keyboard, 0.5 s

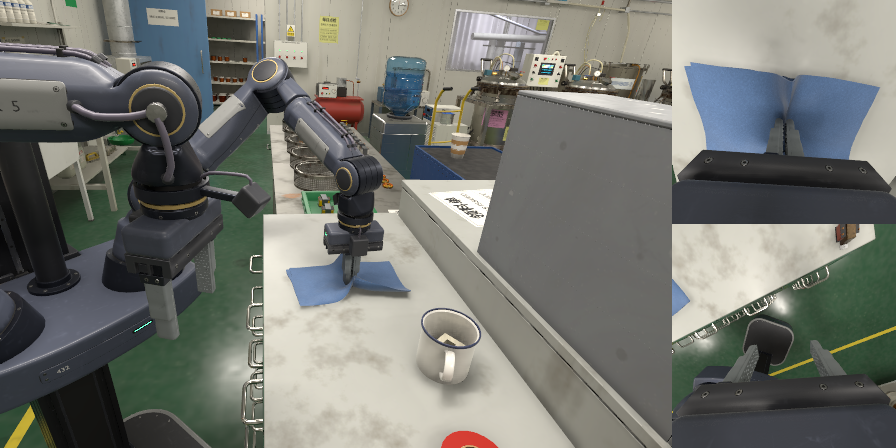R -154 283 355, 0 100 0, -17 0 -98, 75. L 56 442 663, 0 100 0, 97 0 25, 3. Camera 456, 3 43 90, 100 -6 0

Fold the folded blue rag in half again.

L> d1 z31
